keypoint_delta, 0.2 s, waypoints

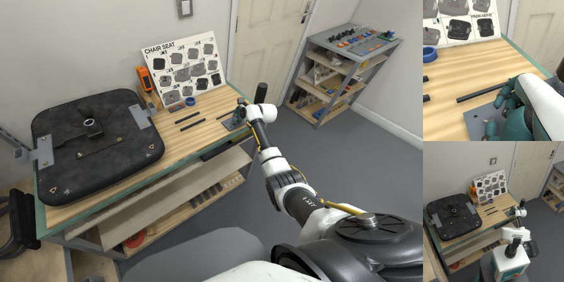R 108 624 641, -54 84 10, 16 -2 99, 12, tips 17 28 107, 18 66 108, 6 43 74, -10 40 66, -22 39 60. Base. Head -20 50. Camera 677, 0 78 63, 100 0 0

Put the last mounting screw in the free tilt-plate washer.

R498504502499500493501501502t500500500i500500500m500500499r500500501l501500500
